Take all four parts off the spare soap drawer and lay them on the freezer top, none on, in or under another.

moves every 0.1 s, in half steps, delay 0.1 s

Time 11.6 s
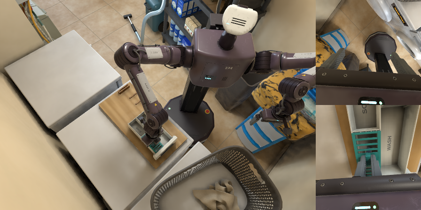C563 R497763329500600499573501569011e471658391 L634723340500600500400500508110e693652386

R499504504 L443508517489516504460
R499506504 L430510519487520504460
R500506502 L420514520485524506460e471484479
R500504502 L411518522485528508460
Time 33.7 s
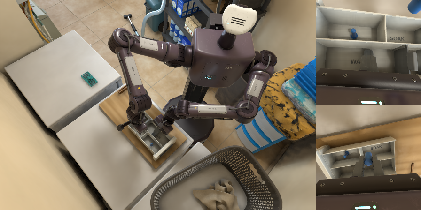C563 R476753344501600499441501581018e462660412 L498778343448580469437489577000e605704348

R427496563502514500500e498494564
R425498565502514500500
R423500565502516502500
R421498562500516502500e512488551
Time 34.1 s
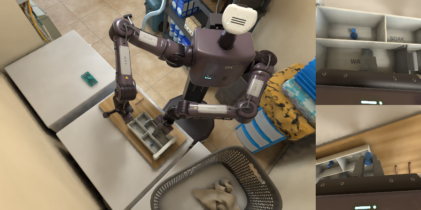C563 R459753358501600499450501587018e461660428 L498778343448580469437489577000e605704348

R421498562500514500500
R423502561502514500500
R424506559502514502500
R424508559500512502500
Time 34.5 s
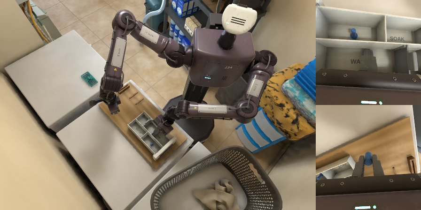C563 R442753371501600500460500592018e464658438 L498778343448580469437489577000e605704348

R424508557500512500500
R422512556500512500500
R422514556500512502500
R422516558500512502500
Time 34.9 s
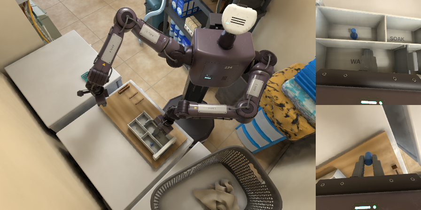C563 R424756384501600499469501595018e465657441 L498778343448580469437489577000e605704348

R421518560500512500500
R424518559500512500500
R422516556500512502500
R424516557502512502500
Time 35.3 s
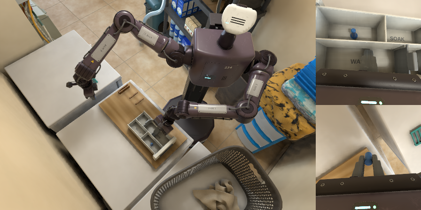C563 R407760397501600499478501598018e463660440 L498778343448580469437489577000e606704348

R424516555502512502500
R427518553500512500500
R431520554500512500500
R437526549500512502500
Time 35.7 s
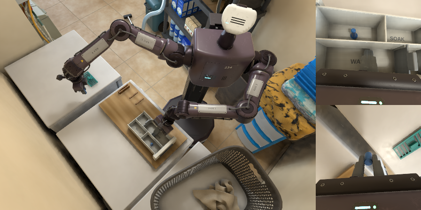C563 R390764409501600500487501599018e459666436 L498778343448580469437489577000e606704348

R445534542500510502500
R463546530
R481552517500502502500
R495550507
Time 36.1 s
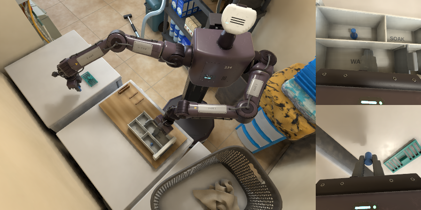C563 R379772417501600499493501600018e454678430 L498778343448580469437489577000e606704348

R502542502
R502534500
R502526500
R504518503
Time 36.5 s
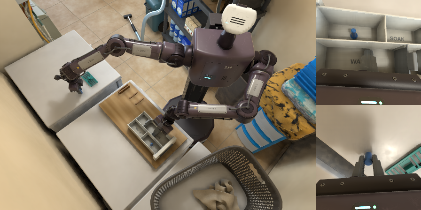C563 R378781417500600499493501600018e453684429 L498778343448580469437489577000e606704348

R504510503
R504510503
hold
hold
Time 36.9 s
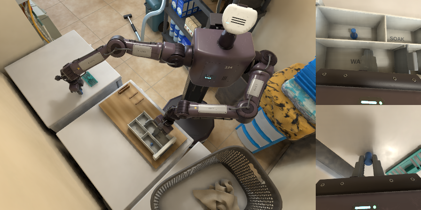C563 R378782417499600499493501600018e453686429 L498778343448580469437489577000e605704348

R504512503
hold
R504514503
R504516503
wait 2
R504510503
R503504505
hold
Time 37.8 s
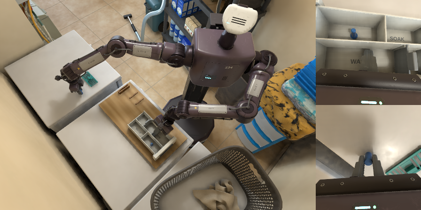C563 R378782417499600499493501600018e453686429 L498778343448580469437489577000e605704349

hold
hold
R504504503502500498532
hold
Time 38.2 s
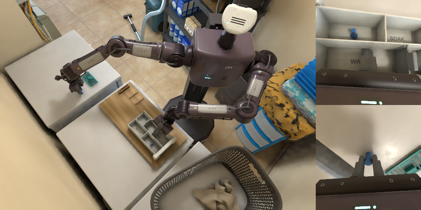C563 R378782418500600499493501600018e453686429 L498778343448580469437489577000e605704348

hold
hold
hold
hold
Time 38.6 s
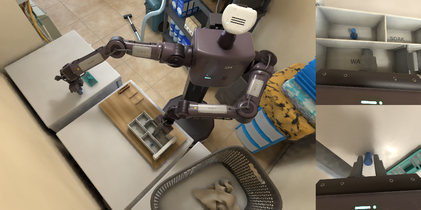C563 R378783418501600500493500600032e453687428 L498778343448580469437489577000e606704348

hold
hold
hold
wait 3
R506498501
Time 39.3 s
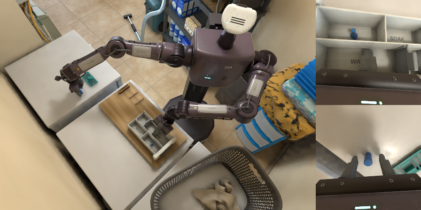C563 R378783418500600500493500600050e453687428 L498778343448580469437489577000e606704348

R508498501
hold
hold
hold
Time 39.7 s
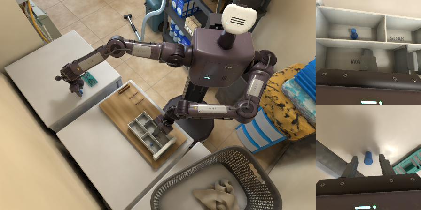C563 R379783418500600500493500600050e453686429 L498778343448580469437489577000e606704348

R504480501
R504458501
R504440501
R508434499500502500500
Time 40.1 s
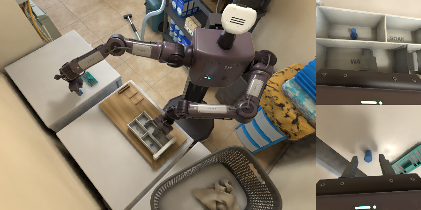C563 R379778418500600500493500600050e453683429 L498778343448580469437489577000e606704348

R528434490499508496500
R550440478497514491500
R570454467498522489500
R586472459496526487500
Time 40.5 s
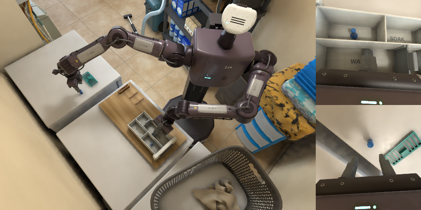C563 R384764415503600499499501600050e456672432 L498778343448580469437489577000e606704348

R592484458496526485500
R594488458496526485500
R592486456496528485500
R590484456496528485500
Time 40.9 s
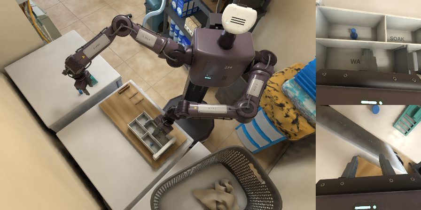C563 R404759406512599494519503598050e461665442 L498778343448580469437489577000e606704348

R590484454496526485500
R590484454496526485500
R591482452495526483500
R591482450493526483500
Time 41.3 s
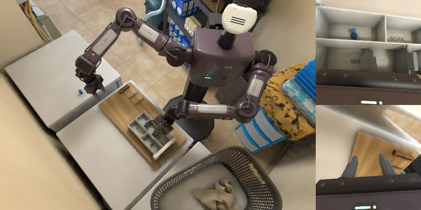C563 R423756396520597489539503592050e464665451 L498778343448580469437489577000e606704348

R593484452491524480500
R594486456487520480500
R594486456485518477500
R594484456482516475500
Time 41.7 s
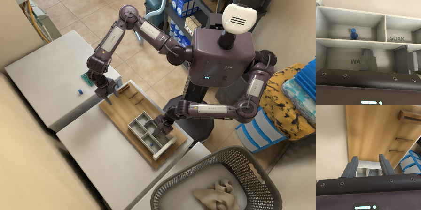C563 R443752386530593478555502583050e467669461 L498778343448580469437489577000e605704348

R594486456479516476500
R592486456481516477500
R590486456481516477500
R586490457481514477500e513554532
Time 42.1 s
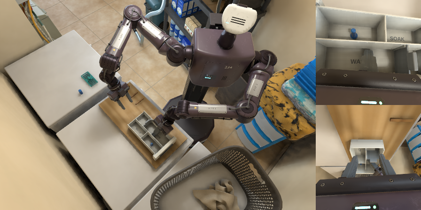C563 R464749376541583461566502575050e471677470 L498778343448580469437489577000e605704348

R578504458485510481500
R567518460490508488500
R550528464493504493500
R531532471496502497500
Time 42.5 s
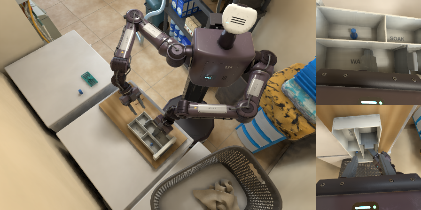C563 R481750367548572449572501569050e472686475 L498778343448580469437489577000e605704348

R520530479
R514522486
R507512493
hold
